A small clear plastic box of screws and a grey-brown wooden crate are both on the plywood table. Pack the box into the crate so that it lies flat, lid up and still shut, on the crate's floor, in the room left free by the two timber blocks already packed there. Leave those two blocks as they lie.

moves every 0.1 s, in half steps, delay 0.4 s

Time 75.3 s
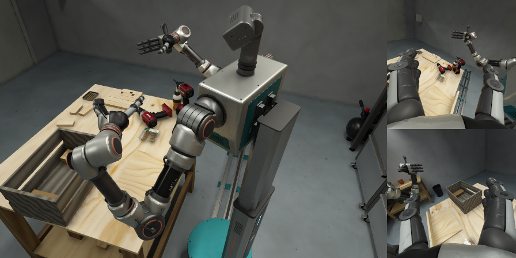C541 R455640560435507425427520565126t500425645i523574647m500574647r477574647e552693588 L444634434495507600597475507126t500576645i523426647m500426647r477426647e470710373

hold
hold
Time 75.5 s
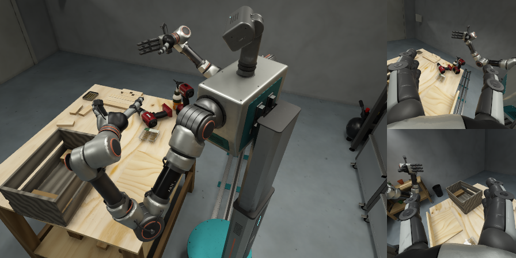C541 R455640559434507425427520566126t500425645i523574647m500574647r477574647e552693587 L444634433495507600597475507126t500576645i523426647m500426647r477426647e469710373

hold
hold
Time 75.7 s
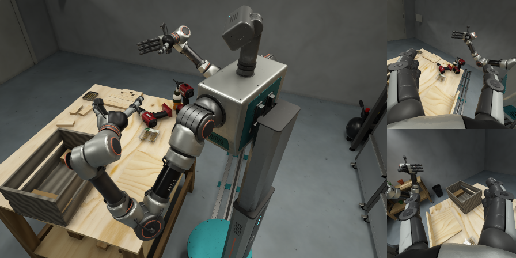C541 R455641561434507425427520565126t500425645i523574647m500574647r477574647e552693587 L444634435495507600597475507126t500576645i523426647m500426647r477426647e470710373

hold
hold
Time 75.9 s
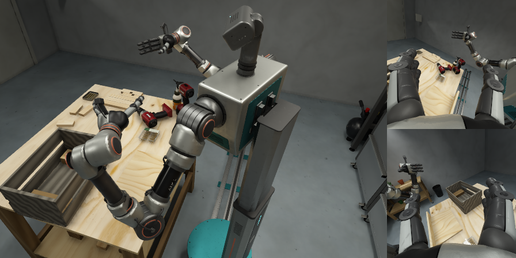C541 R456640561434507425427520565126t500425645i523574647m500574647r477574647e552693587 L444634434495507600597475507126t500576645i523426647m500426647r477426647e470710373

R500502497
R493514488502502493500
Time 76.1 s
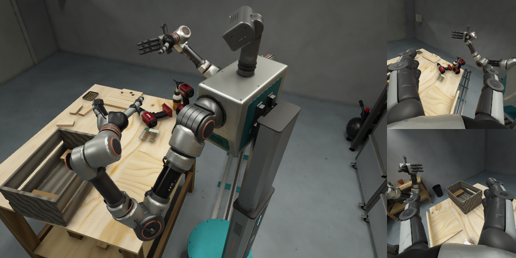C541 R455640560434507425427520565126t500425645i523574647m500574647r477574647e552693587 L444634434495507600597475507126t500576645i523426647m500426647r477426647e470710373

R481540472507504480500
R474570455510506467500
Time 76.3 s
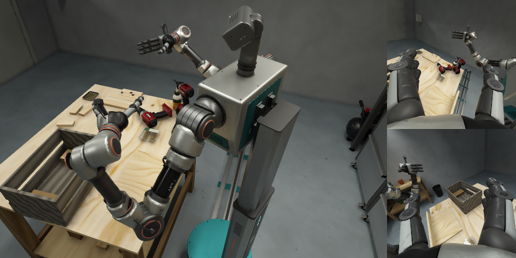C541 R455640560434507425427520565126t500425645i523574647m500574647r477574647e552693587 L444634434495507600597475507126t500576645i523426647m500426647r477426647e470710373

R469602443514510455500
R470632437519518446500
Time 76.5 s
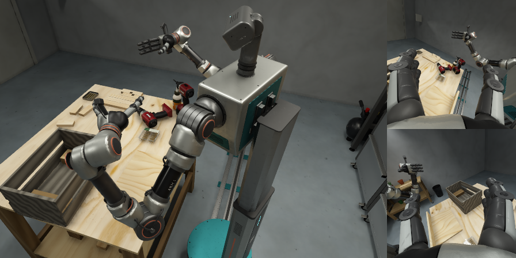C541 R455641560434507425427520565126t500425645i523574647m500574647r477574647e552693587 L444634434495507600597475507126t500576645i523426647m500426647r477426647e470710373

R477656440525526441500
R489676448529532443500
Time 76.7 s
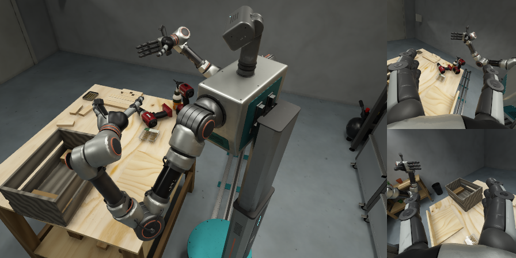C541 R453645557434514426430523567126t500425645i523574647m500574647r477574647e552693588 L444634434495507600597475507126t500576645i523426647m500426647r477426647e470710373

R504688462533540448500e507488512
R522688479535544454500e509482518
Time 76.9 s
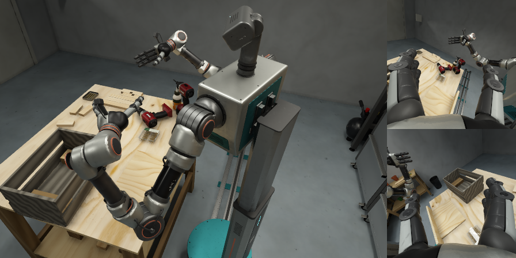C541 R450656551435528429437531571126t500425645i523574647m500574647r477574647e552692588 L444634434495507600597475507126t500576645i523426647m500426647r477426647e470710373

R535678496536546465500e509484516
R544662509533544478500e510488513
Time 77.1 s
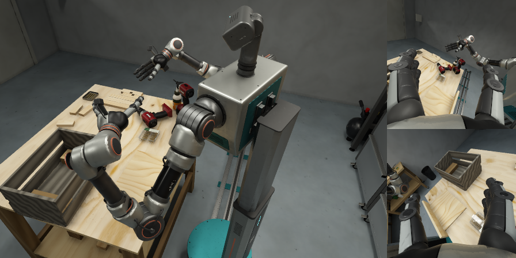C541 R447674544437549439451537579126t500425645i523574647m500574647r477574647e552691589 L444634434495507600597475507126t500576645i523426647m500426647r477426647e470710373

R548640517530540487500e510488513
R548618521526534495500e508490511
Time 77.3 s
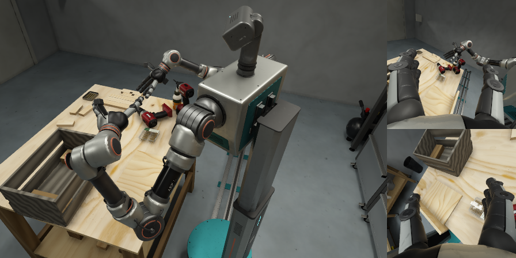C541 R447690540440563450466536587126t500425645i523574647m500574647r477574647e553691590 L444634434495507600597475507126t500576645i523426647m500426647r477426647e470710373

R547596520520528500500e507490510
R542574519515520504500e506492508
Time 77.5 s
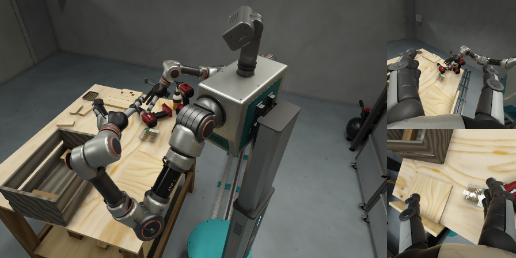C541 R451716540445580475492524597126t500424645i523574647m500574647r477574647e555689592 L444634434495507600597475507126t500576645i523426647m500426647r477426647e470710373

R534552515511514504500e505494506
R523532508507510502500e502498503
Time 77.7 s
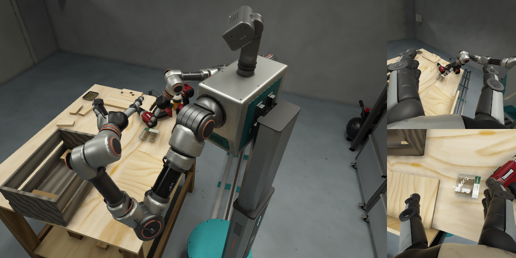C541 R456732542447584493508513599126t500424645i523574647m500574647r477574647e556688593 L444634434495507600597475507126t500576645i523426647m500426647r477426647e470710373

R511516504e500498500
Re498498501
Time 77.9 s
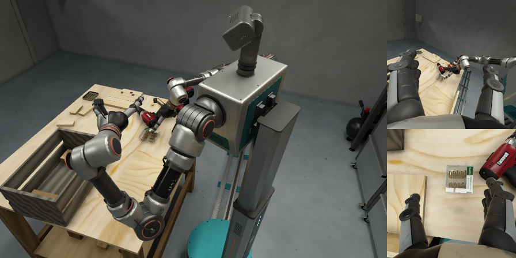C541 R461741544446584503516507598126t500425645i523574647m500574647r477574647e557687594 L444634434495507600597475507126t500576645i523426647m500426647r477426647e470710373

R500500500500500500500
hold
